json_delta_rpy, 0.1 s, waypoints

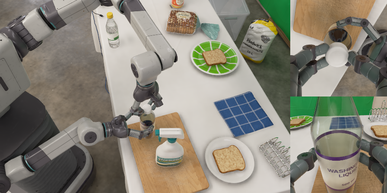R 558 316 130, 60 77 -21, 79 -62 -1, 55, tips 0 -37 145, 12 34 147, -12 36 146. L 560 317 234, 0 1 -100, -41 -91 -1, 24, tips 0 20 144, 12 -21 145, -12 -21 145. Camera 843 -110 1046, -32 47 -82, 84 54 -2

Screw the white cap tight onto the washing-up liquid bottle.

{"right": {"position": {"x": -0.7, "y": 0.4, "z": -0.2}, "rotation": {"roll": -0.3, "pitch": -0.5, "yaw": 0.6}, "grip": 0.32, "thumb": {"thumb_x": 0.0, "thumb_y": 27.9, "thumb_z": -7.2}, "index": {"index_x": 0.0, "index_y": -22.6, "index_z": -5.3}, "middle": {"middle_x": 0.0, "middle_y": -22.9, "middle_z": -5.7}}, "left": {"position": {"x": -1.3, "y": 0.2, "z": -2.2}, "rotation": {"roll": -0.5, "pitch": 0.2, "yaw": -19.1}, "grip": 0.08, "thumb": {"thumb_x": 0.0, "thumb_y": -27.3, "thumb_z": -13.4}, "index": {"index_x": 0.0, "index_y": 24.1, "index_z": -9.5}, "middle": {"middle_x": 0.0, "middle_y": 21.9, "middle_z": -8.4}}}
